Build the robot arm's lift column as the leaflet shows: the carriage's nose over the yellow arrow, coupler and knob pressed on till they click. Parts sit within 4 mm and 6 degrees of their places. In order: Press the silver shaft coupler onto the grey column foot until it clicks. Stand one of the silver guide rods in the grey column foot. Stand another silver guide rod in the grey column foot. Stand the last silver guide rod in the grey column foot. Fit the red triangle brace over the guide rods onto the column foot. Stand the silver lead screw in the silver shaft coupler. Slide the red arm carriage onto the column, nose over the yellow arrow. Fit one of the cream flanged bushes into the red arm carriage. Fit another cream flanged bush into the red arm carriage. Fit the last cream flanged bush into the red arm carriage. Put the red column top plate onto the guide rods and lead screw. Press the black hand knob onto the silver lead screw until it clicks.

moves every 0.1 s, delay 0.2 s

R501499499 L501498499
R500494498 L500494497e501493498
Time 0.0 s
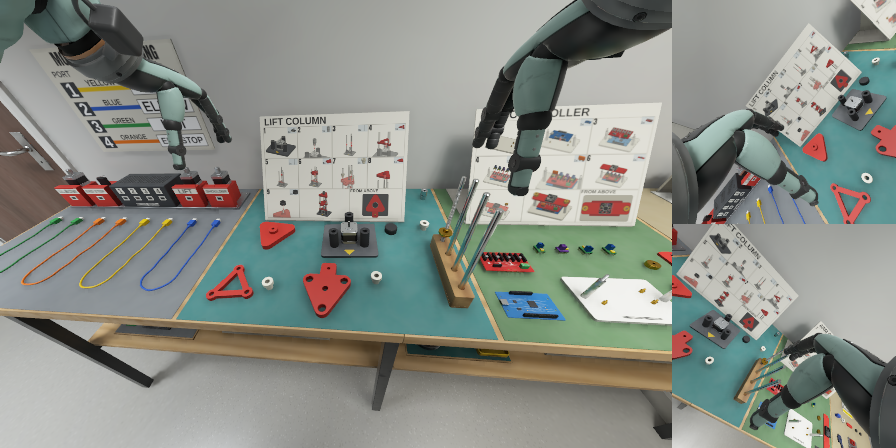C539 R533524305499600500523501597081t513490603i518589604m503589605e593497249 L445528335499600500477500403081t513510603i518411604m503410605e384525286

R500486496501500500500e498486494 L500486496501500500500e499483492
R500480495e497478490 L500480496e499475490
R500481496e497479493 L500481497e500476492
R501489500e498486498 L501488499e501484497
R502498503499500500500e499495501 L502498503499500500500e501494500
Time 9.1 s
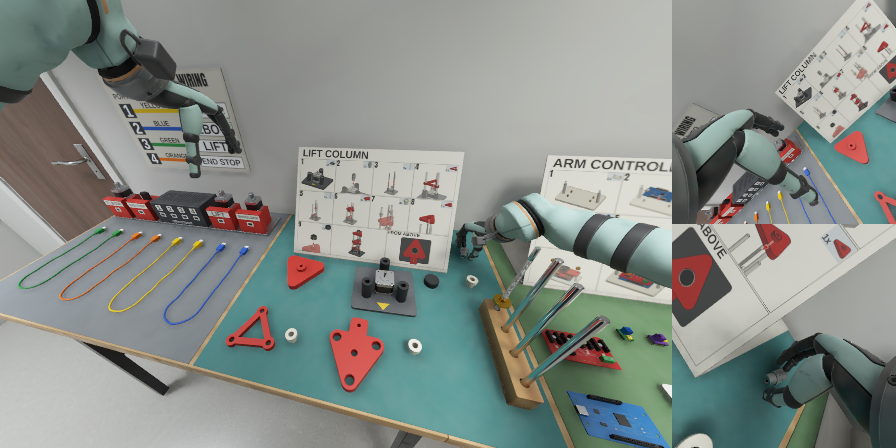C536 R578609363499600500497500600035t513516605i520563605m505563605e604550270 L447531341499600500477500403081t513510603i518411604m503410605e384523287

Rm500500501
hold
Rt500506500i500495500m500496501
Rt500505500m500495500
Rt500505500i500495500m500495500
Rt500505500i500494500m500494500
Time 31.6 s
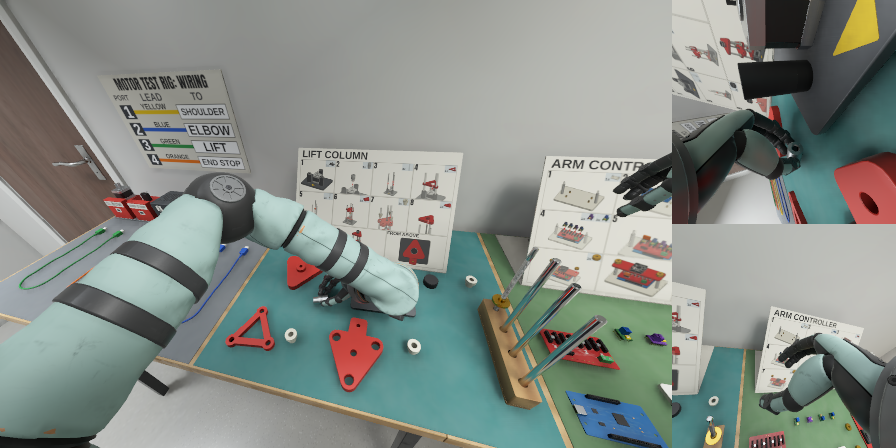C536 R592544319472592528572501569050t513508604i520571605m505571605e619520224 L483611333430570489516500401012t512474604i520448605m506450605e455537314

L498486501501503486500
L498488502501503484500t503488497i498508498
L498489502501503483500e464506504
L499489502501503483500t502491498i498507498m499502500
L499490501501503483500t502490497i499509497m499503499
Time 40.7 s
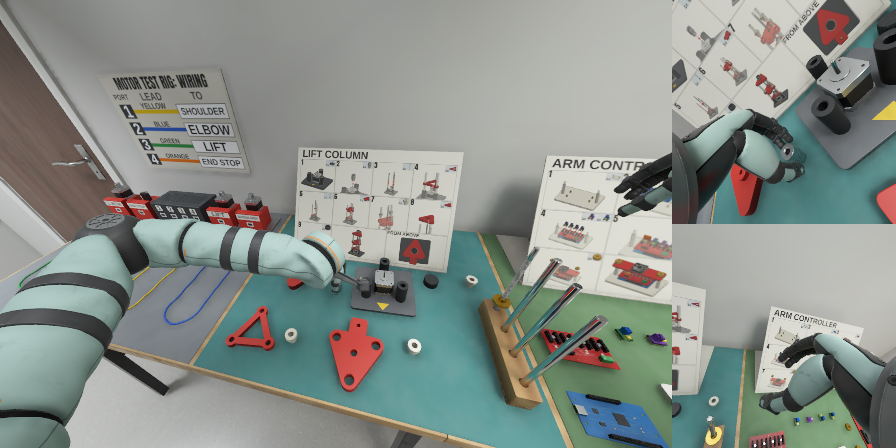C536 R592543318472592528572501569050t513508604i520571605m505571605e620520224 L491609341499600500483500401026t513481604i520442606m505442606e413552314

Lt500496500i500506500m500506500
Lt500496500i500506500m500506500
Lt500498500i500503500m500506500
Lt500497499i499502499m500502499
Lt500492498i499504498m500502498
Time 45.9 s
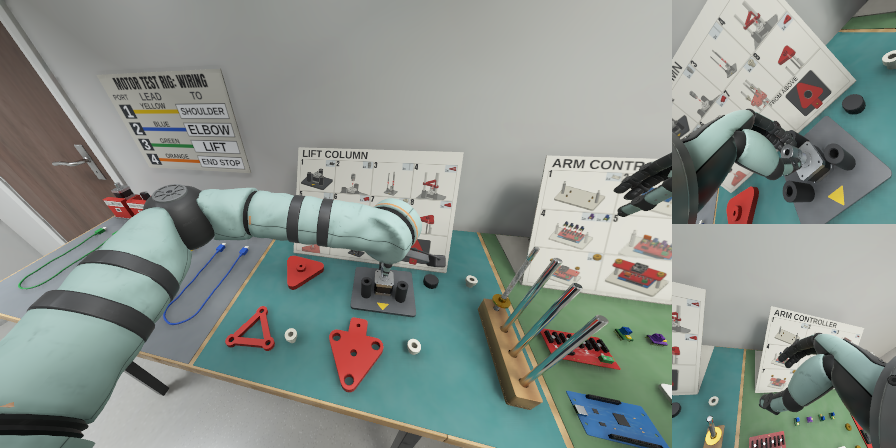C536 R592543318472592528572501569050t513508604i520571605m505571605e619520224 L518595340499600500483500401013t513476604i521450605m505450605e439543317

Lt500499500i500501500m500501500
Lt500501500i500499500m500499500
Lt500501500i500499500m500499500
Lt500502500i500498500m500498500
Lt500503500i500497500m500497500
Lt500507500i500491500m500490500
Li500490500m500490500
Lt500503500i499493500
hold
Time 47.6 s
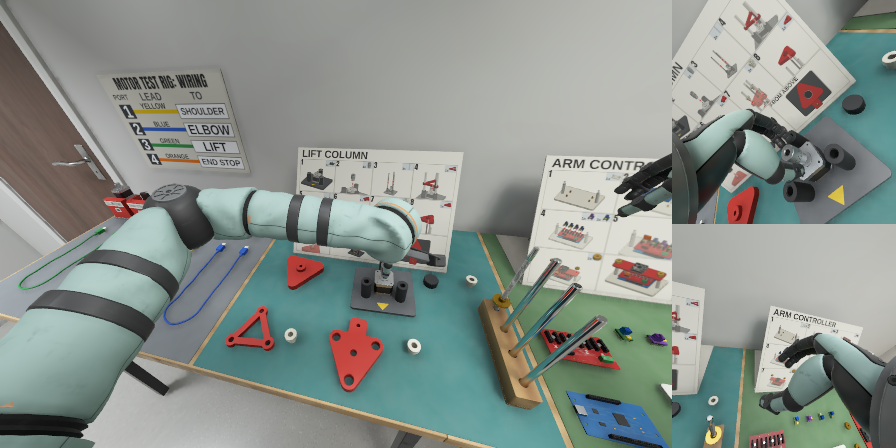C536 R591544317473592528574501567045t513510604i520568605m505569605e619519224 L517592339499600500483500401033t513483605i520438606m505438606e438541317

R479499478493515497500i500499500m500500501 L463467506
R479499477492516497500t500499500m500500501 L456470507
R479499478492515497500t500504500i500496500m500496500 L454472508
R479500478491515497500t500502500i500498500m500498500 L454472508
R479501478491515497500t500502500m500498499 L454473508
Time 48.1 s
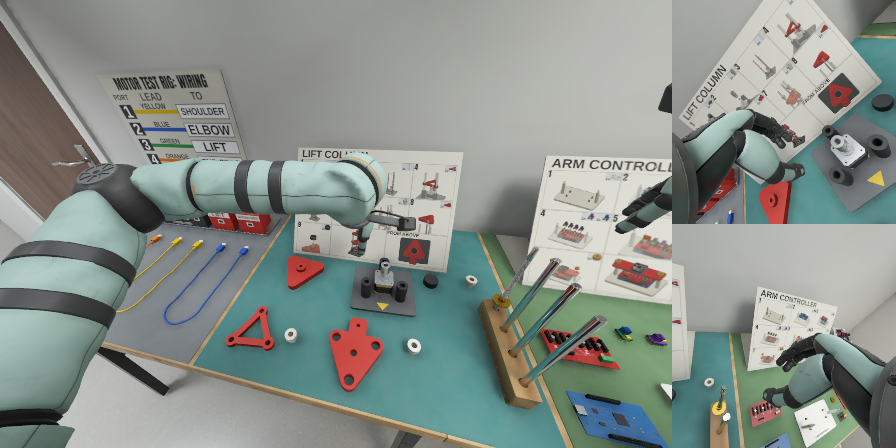C536 R582544306484596522589504546033t513516604i520561605m505562606e615513230 L500576343500600501483501401033t513483605i520438606m505438606e419532313

R480501478492515496500t500506499i500497500m500496499 L453473508
R480500478492516496500t500501500i500499500m500499500 L453473508500499501500
R480500478492516497500t500505499i500498500m500498500 L454473508
R482501479492514498500t500499500i500501500m500501500 L454473508
R484503480493513498500e481485510 L455473508
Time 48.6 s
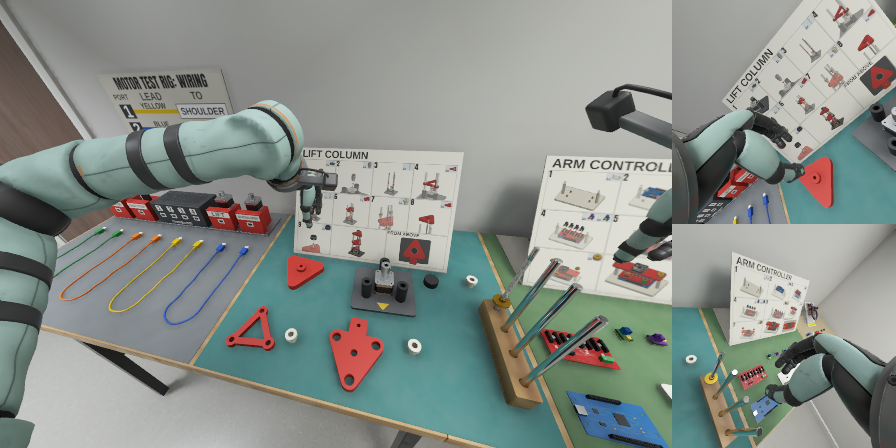C536 R572545294495599511598503517024t513521604i520558605m505558605e606503238 L475561348499600501484500401033t513483605i520438606m505438606e398528302

R488509485494510498500i500501500e485489509 L457474507
R493514490496506499500 L460475506
R497513494498503500500 L468479505
R500509497 L476483504
R501504499 L483488502
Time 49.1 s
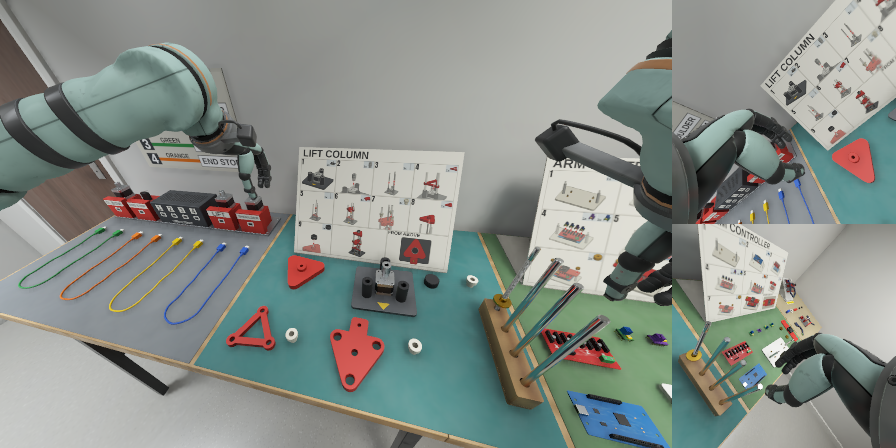C536 R565550286500600502600500499026t513521604i520559605m505559605e601499243 L451548352499600500484500401033t513483605i520438606m505438606e387527291

L490493500
L496496499
L499498499
hold
hold
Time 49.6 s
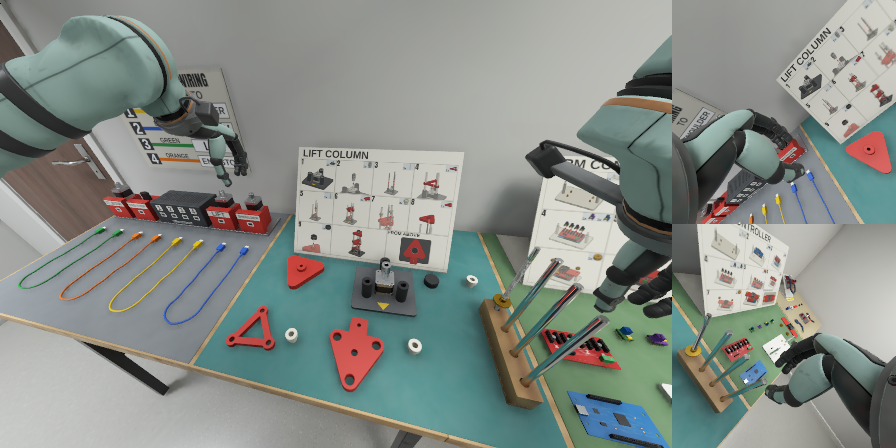C536 R565552286500600501600501498026t513521604i520559605m505559605e601500244 L444544354499600500484500401033t513483605i520438606m505438606e384526289

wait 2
R501499498 L501498498
R502499498 L502498498
hold
R501499499
L501498499
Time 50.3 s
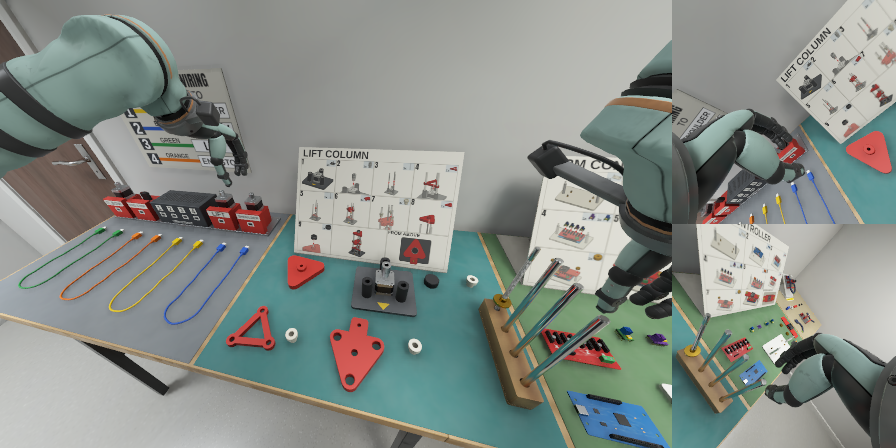C536 R565552286499600501600501498026t513521604i520559605m505559605e601500243 L444544354499600500484500401033t513483605i520438606m505438606e385526289

hold
R500501499
R499508499
R499515500
R499520500
R499522500
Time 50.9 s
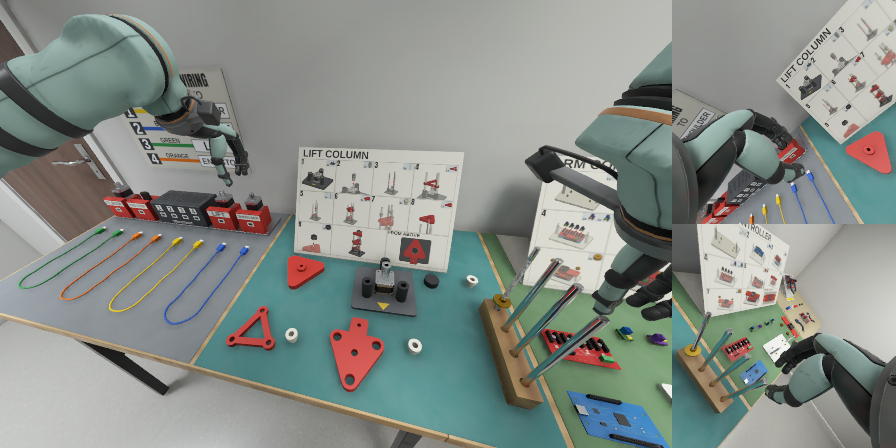C536 R565555286500600501600500498026t513521604i520559605m505559605e602502246 L445544354499600500484500401033t513483605i520438606m505438606e385526289

R500520500500500500500
R500515499
R500510498
R500505498
hold
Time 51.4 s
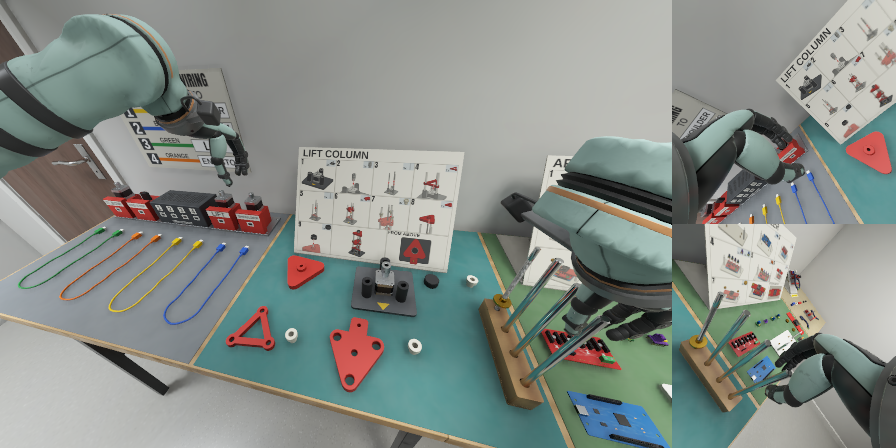C536 R565566286500600501600500498026t513521604i520559605m505559605e603507251 L445544354499600500484500401033t513483605i520438606m505438606e385526289

R501499499
hold
hold
Rt500503500i500496500m500496500
Rt500504500i500495500
Ri500495500m500496500
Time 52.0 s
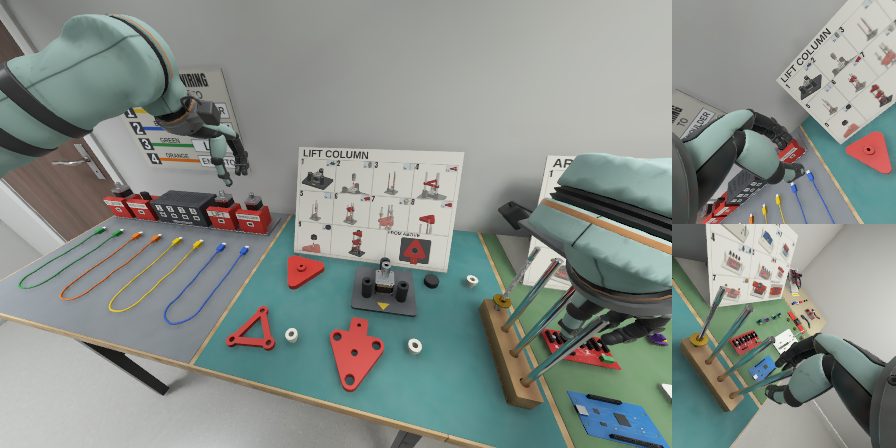C536 R565567286500600501600500498025t513521604i520559605m505559605e603508251 L445544354499600500484500401033t513483605i520438606m505438606e385526289

Rt500503500i500495500m500496500
Rt500503500i500495500m500496500
Ri500495500m500496500
Rt500503500i500495500m500496500
Rt500503500i500495500m500496500
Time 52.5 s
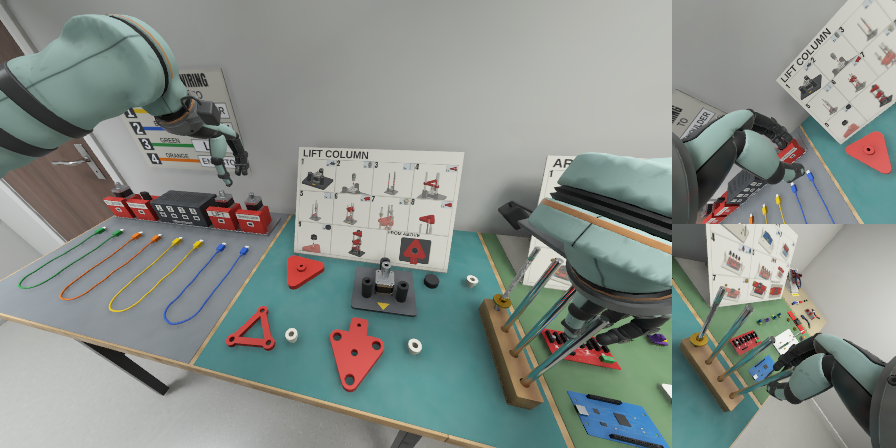C536 R565567286500600501600500498013t513526604i520551605m505552605e603508251 L445544354499600500484500401033t513483605i520438606m505438606e385526289

Rt500503500i500495500m500496500
Rt500503500i500495499m500496500
Rt500504500m500495500
Rt500501500i500499500m500499500
R500499499t500506498i499498499m500498498
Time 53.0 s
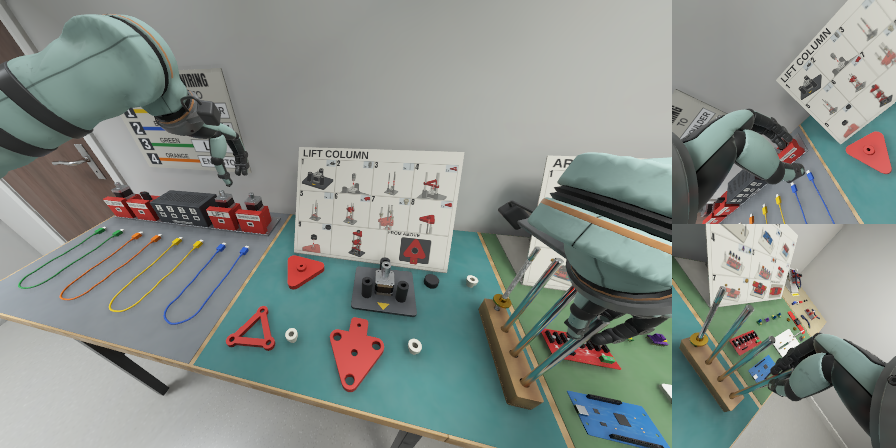C536 R565567286500600501600500498004t513529604i520544605m505547605e603508251 L445544354499600500484500401033t513483605i520438606m505438606e385526289

Rt501511496i498495498m500496497
Rt501513495i498494497m499494497
hold
Ri499494498
Rm500493496
hold
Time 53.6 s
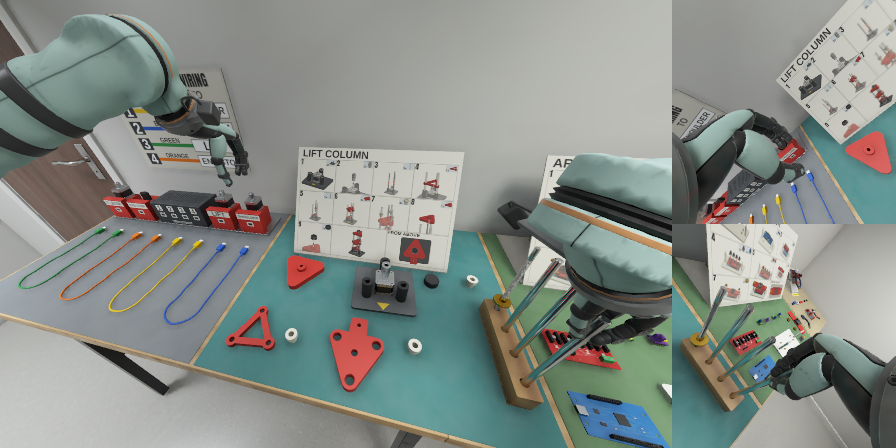C536 R565567286500600501600500498000t513532603i520542605m504547605e603508251 L445544354499600500484500401033t513483605i520438606m505438606e385526289

Rt502510496m500494497
hold
Ri499497499
Rt501510497
Rt500510497
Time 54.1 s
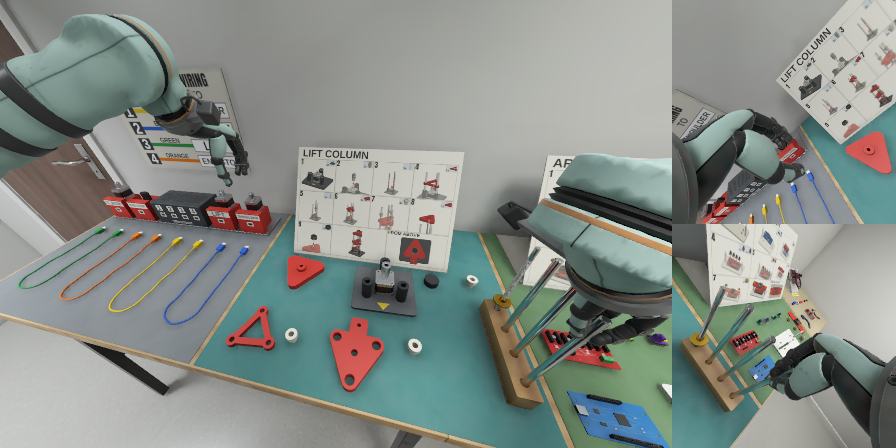C536 R565567286500600501600500498000t514532603i520541605m505547605e603508251 L445544354499600500484500401033t513483605i520438606m505438606e385526289

hold
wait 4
R500489498
R500479499
R499472499
R498468499
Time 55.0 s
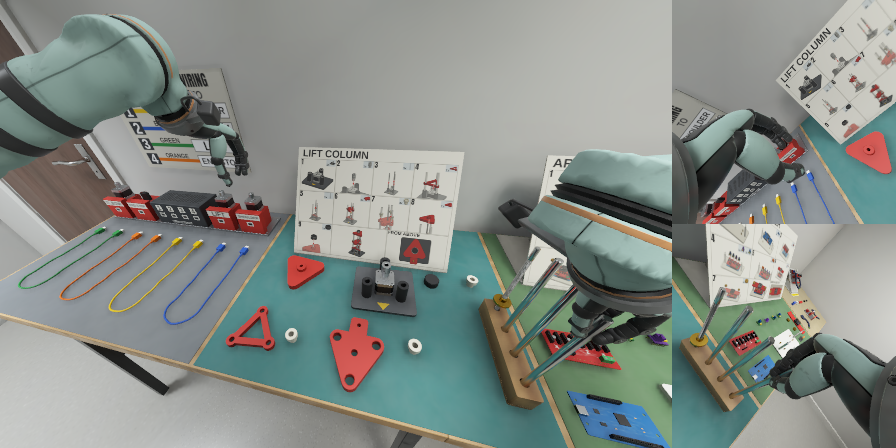C536 R565564286500600501600500498000t513532604i520542605m505547605e602505249 L444544354499600500484500401033t513483605i520438606m505438606e385526289

R497473503
R495483507500499500500
R493491510500498500500
R491496514500498500500
R486498521500497499500
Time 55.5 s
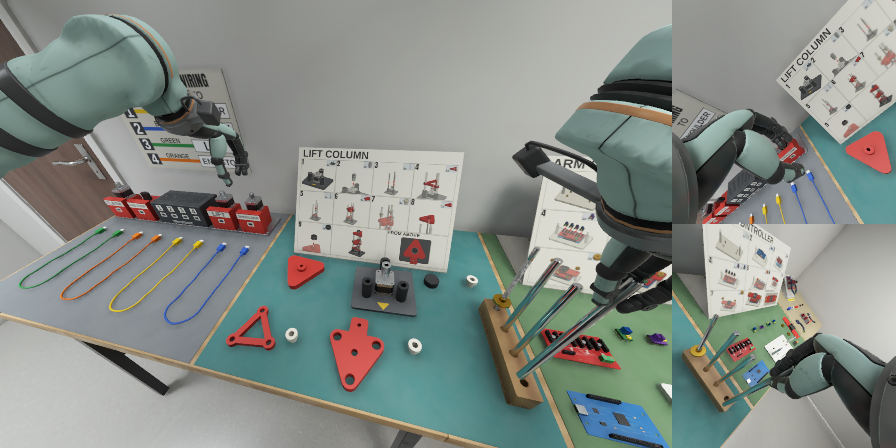C536 R563552289499600501600501499000t513532604i520542605m505547605e598499247 L445544354499600500484500401033t513483605i520438606m505438606e385526289

R481497527500496500500
R478495531501496500500
R477494534501496500500e474503527
R475495537501495500500
R473496539501495501500
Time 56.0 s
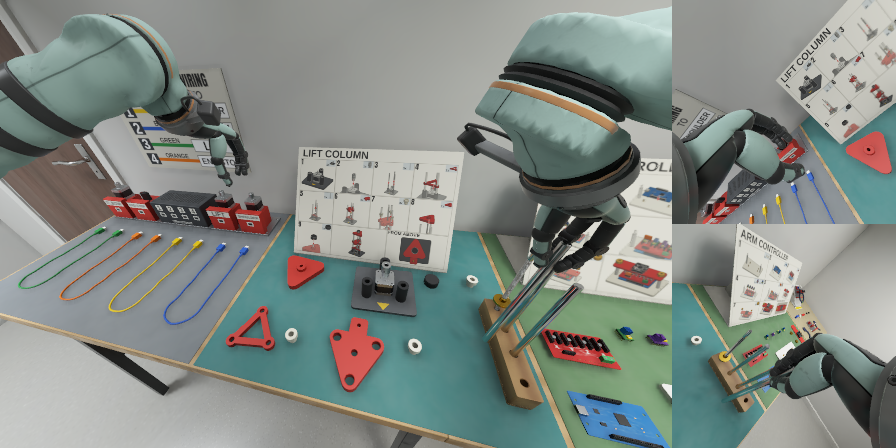C536 R553551304500600500600500505000t513532604i520542605m505547605e585498259 L445544354499600500484500401033t513483605i520438606m505438606e385526289

R472497540501495501500
R472497541501494500500
R473498540502494500500
R475499538502495500500
R478500535502495500500
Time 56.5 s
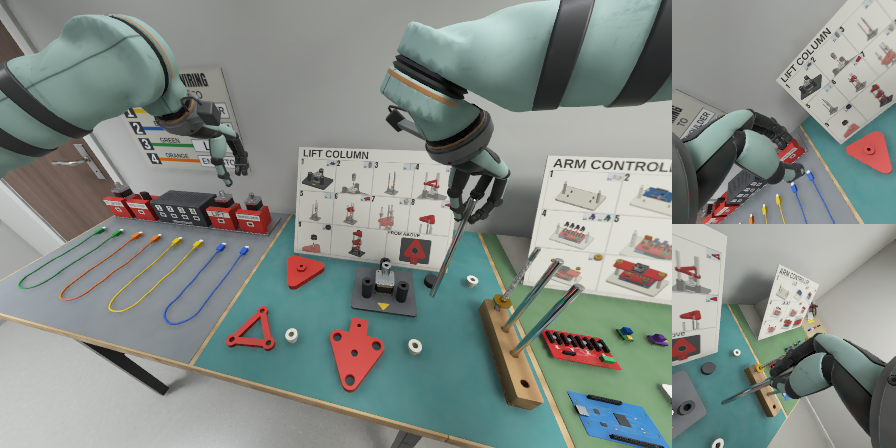C536 R538549326500600499599500515000t513533604i520542605m505547605e565501272 L445544354499600500484500401033t513483605i520438606m505438606e385526289

R480500532502496501500
R484500526501496501500
R487500521501497500500
R490501515502498500500
R493502509
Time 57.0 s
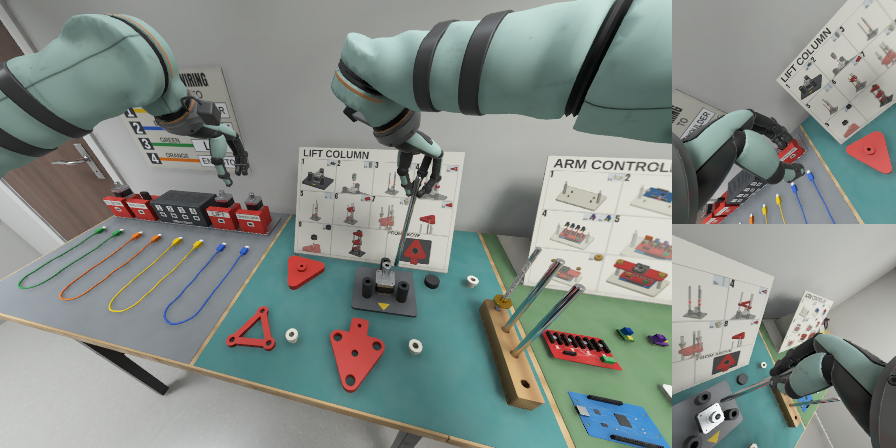C536 R527550344500600499598500522000t513533604i520542605m505547605e546509279 L445544354499600500484500401033t513483605i520438606m505438606e385526289

R496502505501499500500
R499501502
R500500500
hold
hold
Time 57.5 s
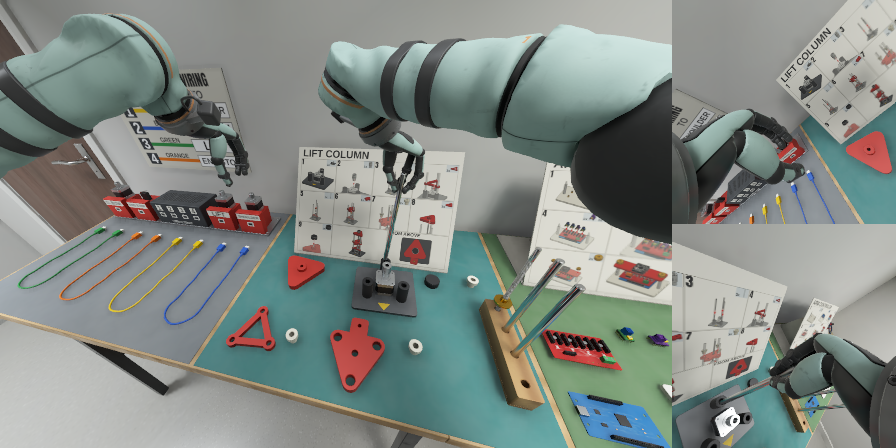C536 R523552349500600501597500524000t513533604i520542605m505547605e541513280 L445544353499600500484500401033t513483605i520438606m505438606e385526289

hold
hold
hold
hold
hold
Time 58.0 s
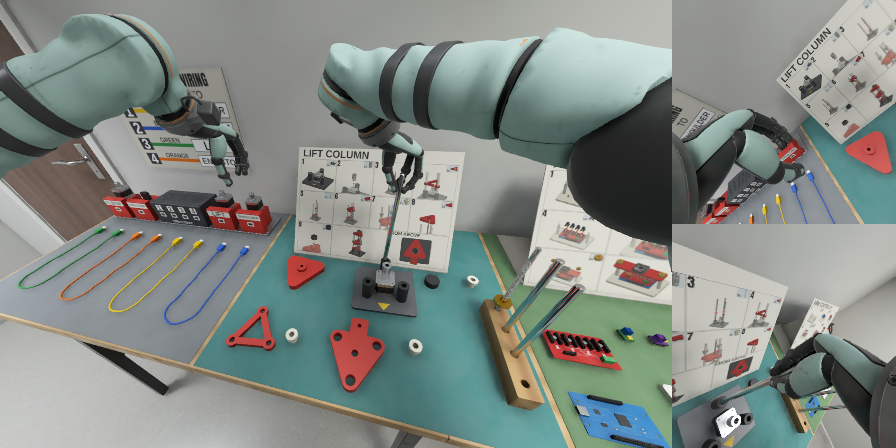C536 R523552349500600501597500524000t513533604i520542605m505547605e541513281 L445544354499600500484500401033t513483605i520438606m505438606e385526289

hold
R502498497
hold
hold
hold
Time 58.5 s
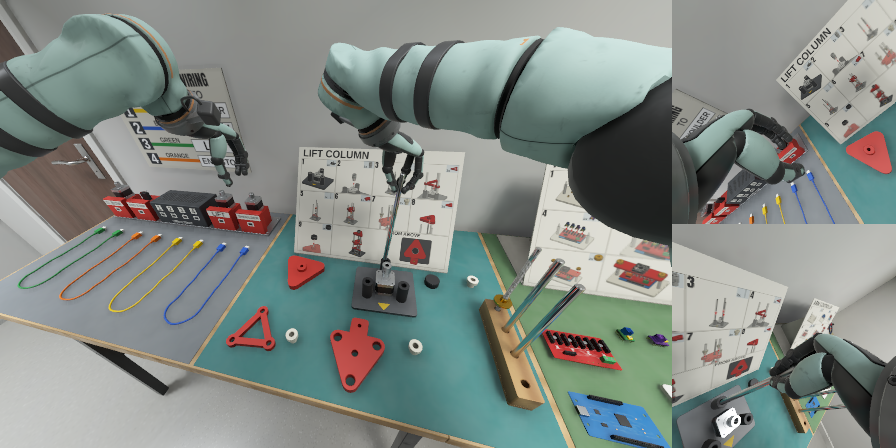C536 R524552349500600501597500524000t513533604i520542605m505547605e542513280 L445544354499600500484500401033t513483605i520438606m505438606e385526289

hold
hold
hold
R501499498
R502501498
R502503499
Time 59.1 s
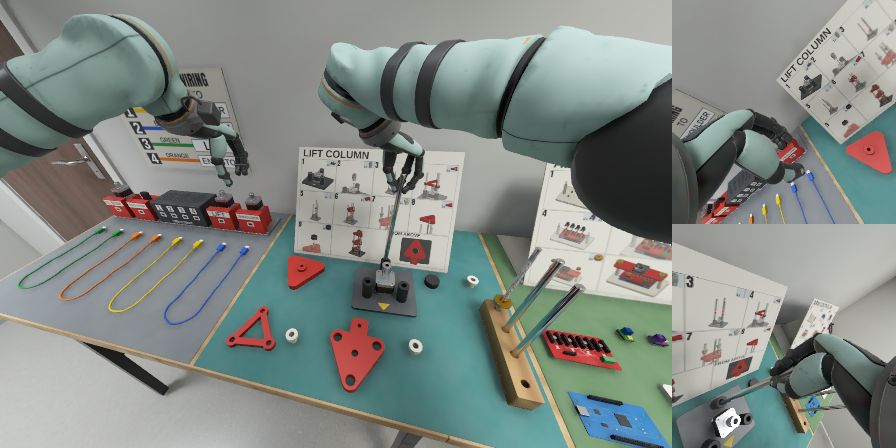C536 R523552349500600501597500524000t513533604i520542605m505547605e542513280 L445544354499600500484500401033t513483605i520438606m505438606e385526289

R501504498
R501504498
R501503498
R499502497
R497502497
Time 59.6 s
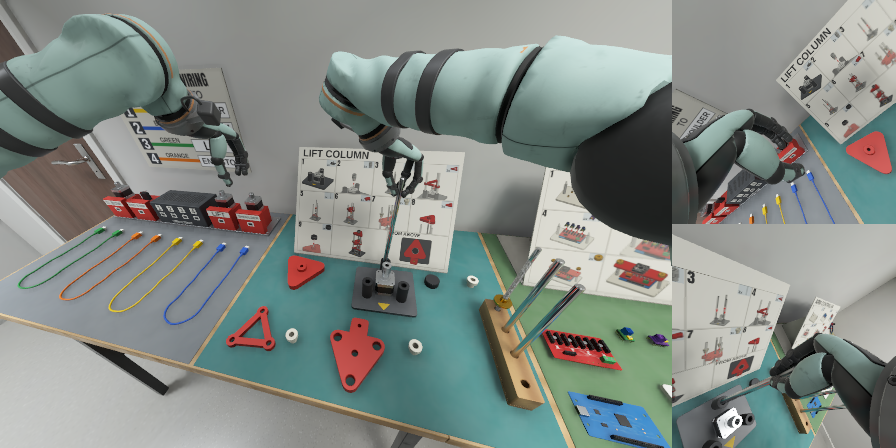C536 R524555349500600501597500524000t513533604i520542605m505547605e542514281 L445544354499600500484500401033t513483605i520438606m505438606e385526289

R496502497
R496502497
R496501497
R498502498
R500503498
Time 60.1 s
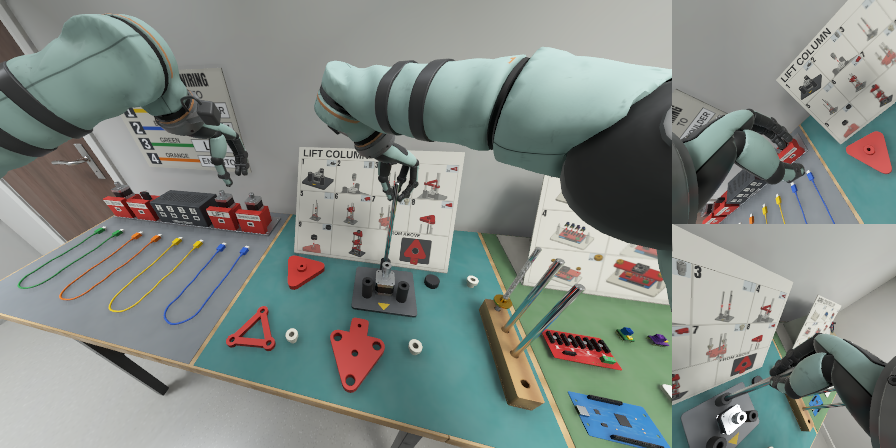C536 R521557349500600501597500524000t513533604i520542605m505547605e541515281 L445544354499600500484500401033t513483605i520438606m505438606e385526289

R501503498
R501503498
R501504498500499501500
R501504498
R501503498
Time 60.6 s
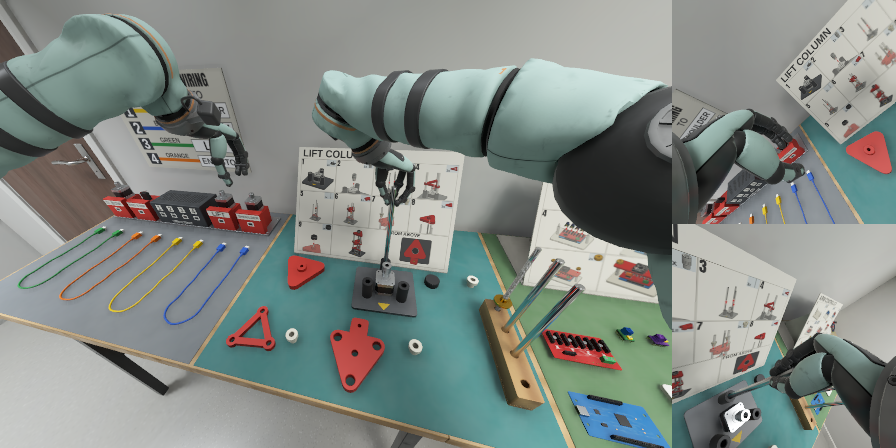C536 R521559349500600501597500524000t513532604i520542605m505547605e542516282 L445544354499600500484500401033t513483605i520438606m505438606e385526289

R501504498
R501504498
R501503498
R501501498
hold
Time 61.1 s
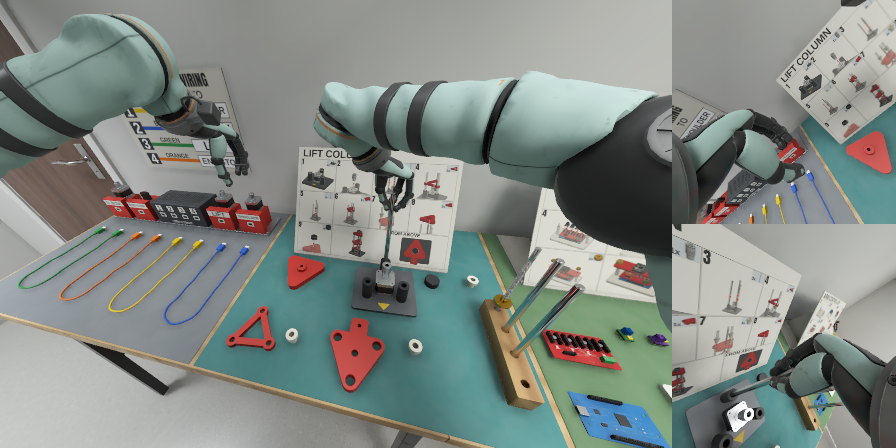C536 R521563349499600501597500525000t513532604i520542605m505547605e543517283 L445544354499600500484500401033t513483605i520438606m505438606e385526289

hold
Rt500505498i499498499m500497498
Rt500499500i500499500m500499500
Ri500501500m500501500
Rt500498500i500502500m500502500
R501499498t500498500i500504500m500503500
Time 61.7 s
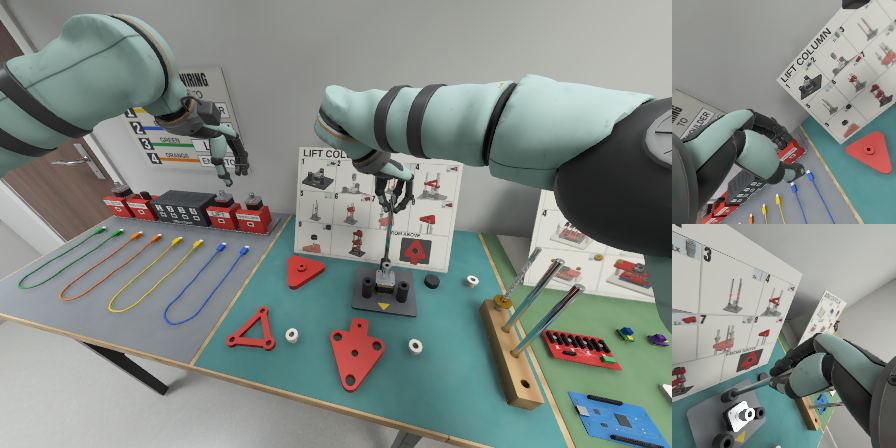C536 R521563349499600501597500525001t513531604i520542605m504548605e543517283 L445544354499600500484500401033t513483605i520438606m505438606e385526289

Rt500497500m500503500
Rt500491501i501513500m500509500
Rt500491501i500516500m500510500
Ri499512500m501506500
Ri499504500
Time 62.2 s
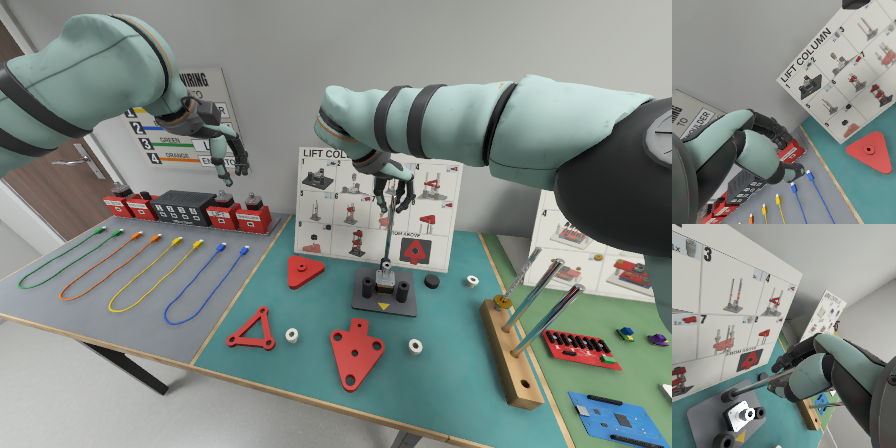C536 R521563349499600501597501525020t513523605i521554605m505557605e543517283 L445544354499600500484500401033t513483605i520438606m505438606e385526289

hold
hold
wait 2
R501489498
R501479497
R504469494e496491496
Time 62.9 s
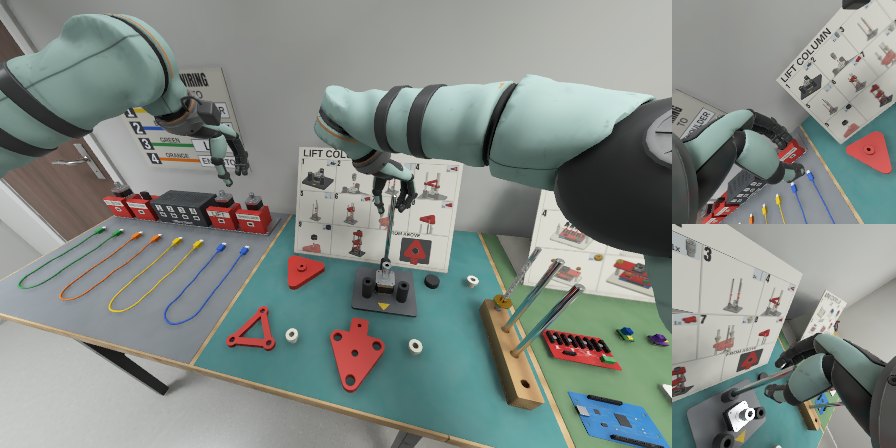C536 R521561349499600501597500525026t513520605i520558605m505559605e542516282 L445544354499600500484500401033t513483605i520438606m505438606e385526289

R509464489
R520474478
R530488467
R536495462
R536496461
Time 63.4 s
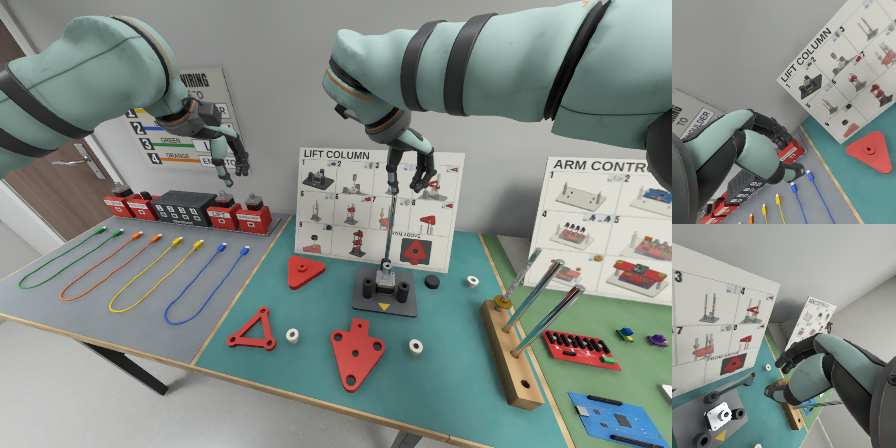C536 R530548338499600502597500525026t513520605i520558605m505559605e554505277 L445544354499600500484500401033t513483605i520438606m505438606e385526289

R535497462
R534497462e542494479
R534497462e541497477
R534498462
R535498461499501500500
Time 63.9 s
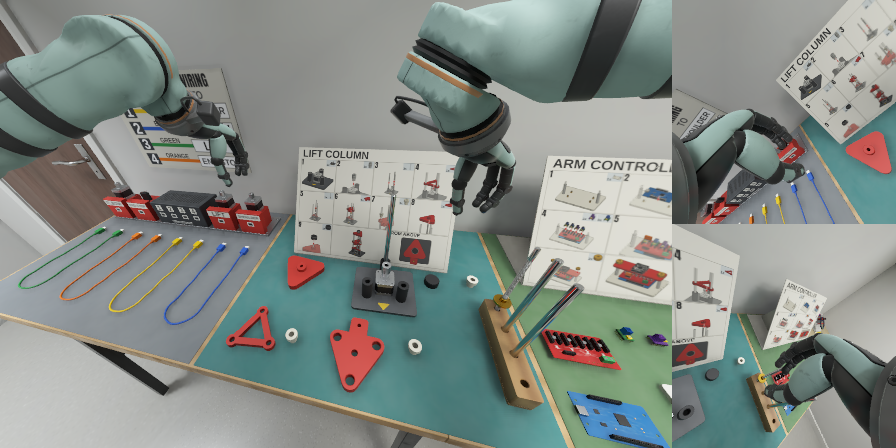C536 R547547320499600502597500525026t513520605i520558605m505559605e580499264 L444544354499600500484500401033t513483605i520438606m505438606e385526289

R534497461
R532498463
R528500468
R521507477
R513514485
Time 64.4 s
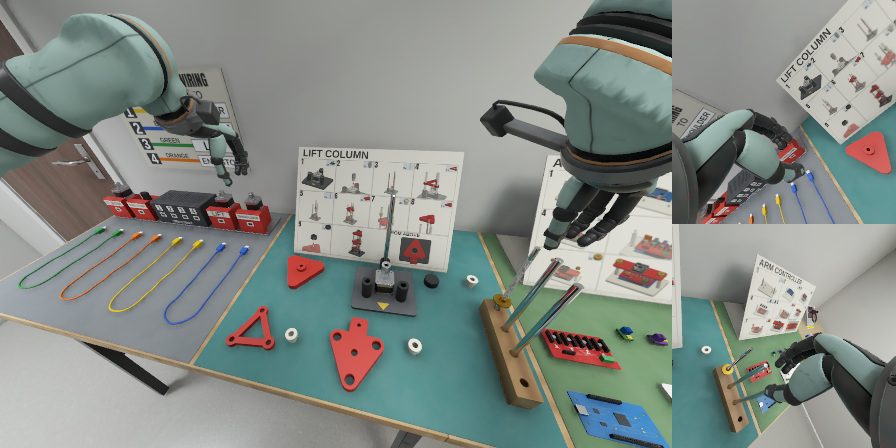C536 R564546300499600502597501525026t513520605i520558605m505559605e598499246 L444543354499600500484500401033t513483605i520438606m505438606e385526289

R506513493
R502509498 L500499499
R500504498
R500500498
hold
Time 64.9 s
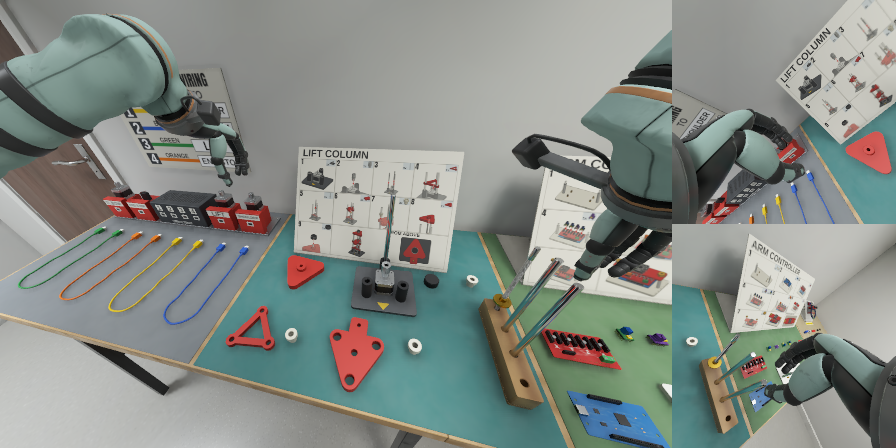C536 R568553296499600501597501524026t513520605i520558605m505559605e602502244 L445544354499600500484500401033t513483605i520438606m505438606e385526289

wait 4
R500499499
hold
R500499499
hold
hold
R500505499
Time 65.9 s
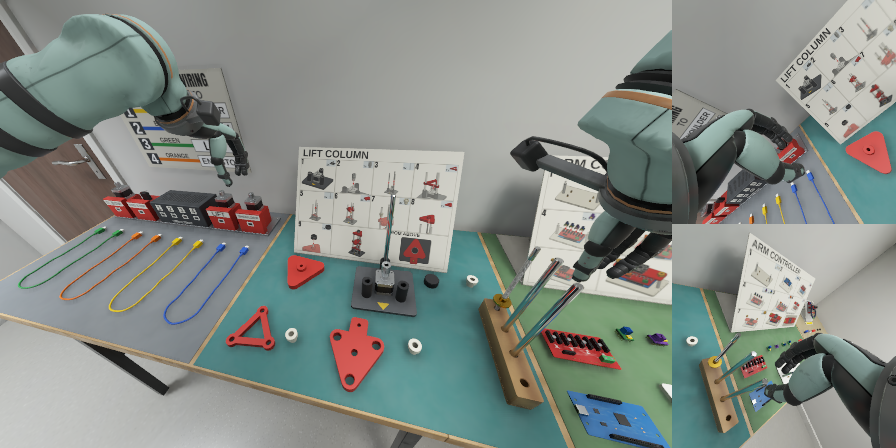C536 R568553297499600501597501524026t513520605i520558605m505559605e602502244 L445544354499600500484500401033t513483605i520438606m505438606e385526289

R499513499
R499519499
R500522499
R500520499
R500516499
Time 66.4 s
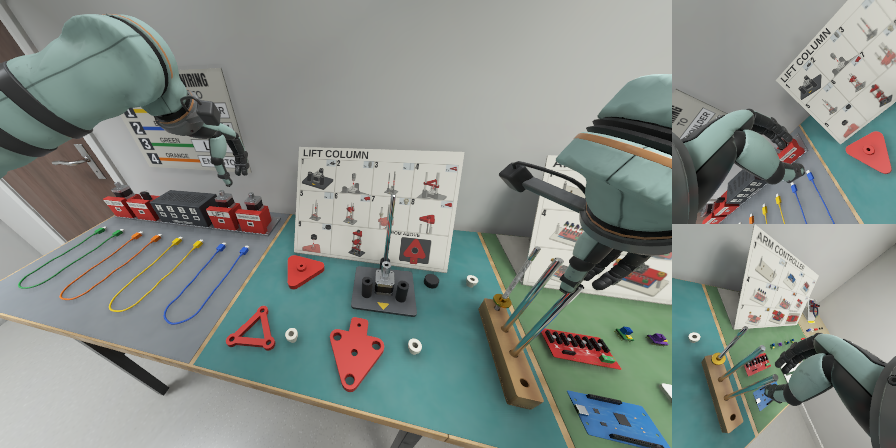C536 R567561297499600501597500524026t513520605i520558605m505559605e603505247 L445544354499600500484500401033t513483605i520438606m505438606e385526289

R500510499
R500505498
R500502498
hold
hold
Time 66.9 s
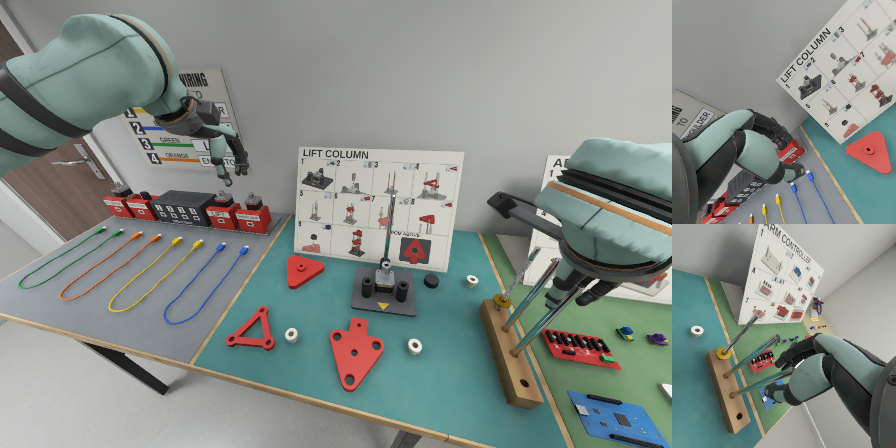C536 R567567297499600501597501524026t513520605i520558605m505559605e604508250 L445544354499600500484500401033t513483605i520438606m505438606e385526289

hold
Rt500507500i500496500m500495500
hold
Rt500507500i500495500m500495500
Rt500506500i500495500m500495500
Rt499505500i500495500m500495500
Rt499505500i500495500m500494500
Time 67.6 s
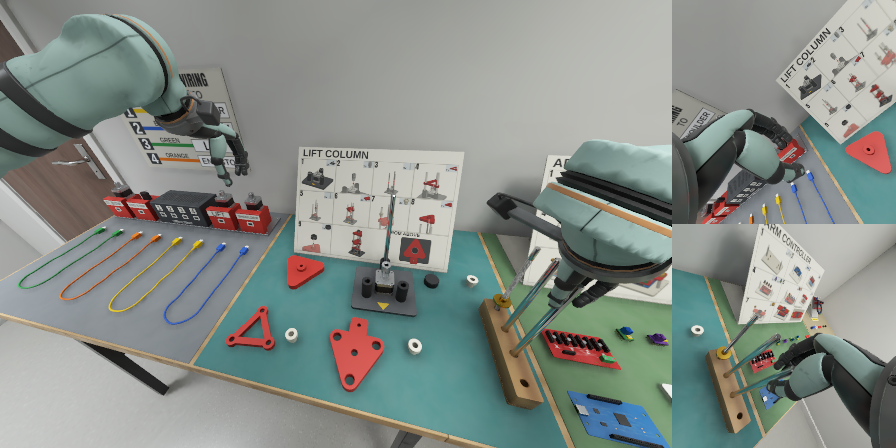C536 R567567297499600501597501524012t513528605i520553605m505553605e604508250 L445544354499600500484500401033t513483605i520438606m505438606e385526289

Rt500506500i500495500m500494500
Ri500495500m500494500
Rt500503499i500497500m500498499
Rt501508497i499498499m500497498
Rt501514495i499496498m499495497
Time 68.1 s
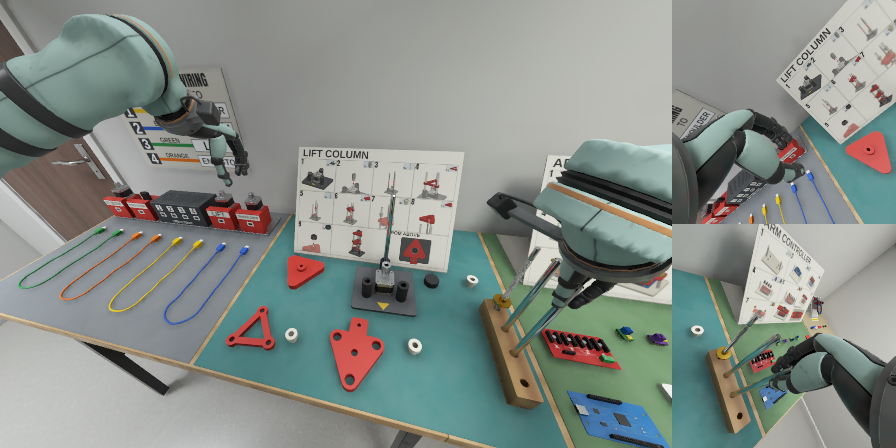C536 R567567297499600501597501524003t513532606i520547606m506548606e604508250 L445544354499600500484500401033t513483605i520438606m505438606e385526289

Rt501517493i498494497m499493496
Rt501515494
Rt502513495i498492497
Ri499493497m500494497
Rt503513495i499493498m500495498
Rm500496498
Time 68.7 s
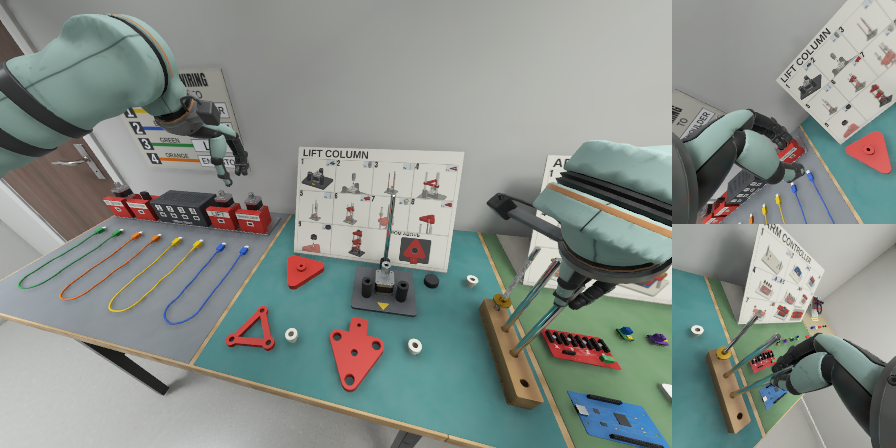C536 R567567297499600501597501524000t513535604i520549605m505547605e604508250 L445544354499600500484500401033t513483605i520438606m505438606e385526289

Rt502512495m500498499
Ri498492497m501500500
hold
hold
hold
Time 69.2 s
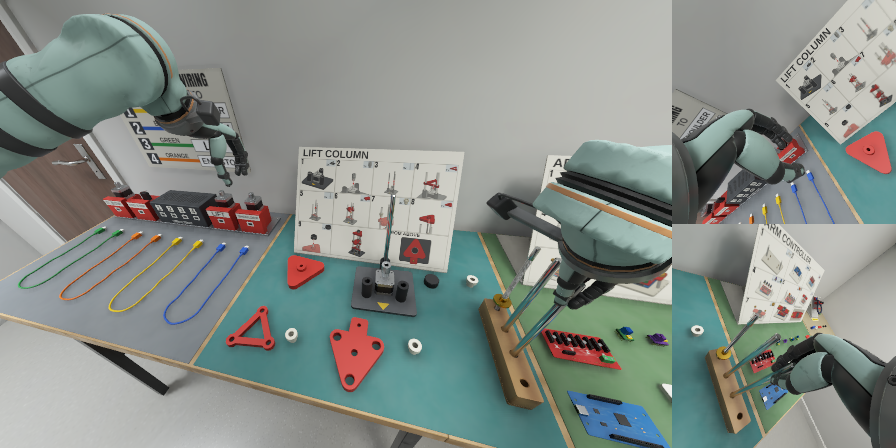C536 R567567297499600501597501524000t514536604i521550606m506546605e604508250 L444544354499600500484500401033t513483605i520438606m505438606e385526289

hold
R500489499
R500479499
R500472499i498495498
R500469499t501511495
R497473501
